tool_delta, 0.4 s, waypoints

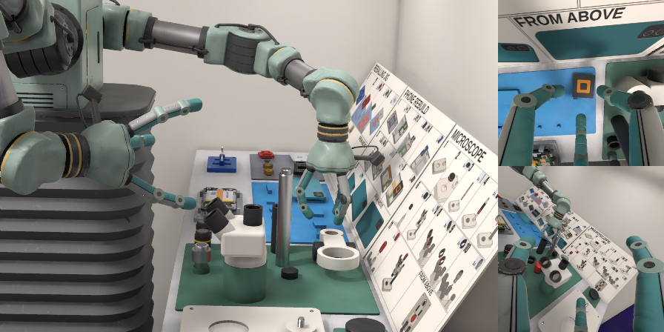R -99 284 1179, 80 7 59, 59 -3 -80, 142, tips 0 -82 147, 71 41 147, -71 41 147. L 172 496 1567, 0 100 0, 45 0 -89, 55, tips 0 36 147, 31 -18 147, -31 -18 147. Base. Camera 1313, 1 25 97, 100 -3 0

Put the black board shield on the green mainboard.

R500500500500500500500 L509515505514490506501t500500500i500500500m500500500 B500500500
